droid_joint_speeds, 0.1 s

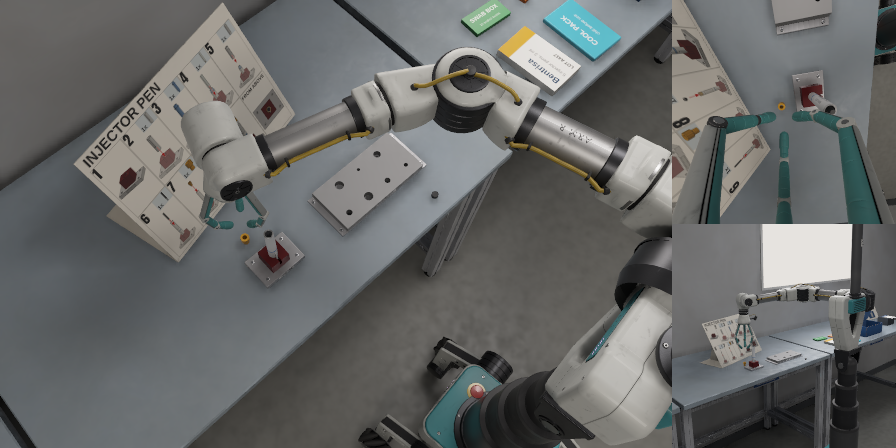R joints 94 -4 -97 63 96 -84 -69, 646 138 128, 0 1 -100, -71 71 1, 29, tips 0 -21 199, 18 11 199, -18 11 200. Torso joints 399. Base. Camera 189 381 1208, 27 -30 -92, -75 -67 0

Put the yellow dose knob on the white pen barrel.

[-0.25, -0.13, -0.04, -0.28, -0.15, 0.08, -1.67, 0.83, 0.000, 0.000, 0.000, 0.000, 0.000, 0.000, 0.000, 0.000, 0.000, 0.001, 0.000, 0.000, 0.00]
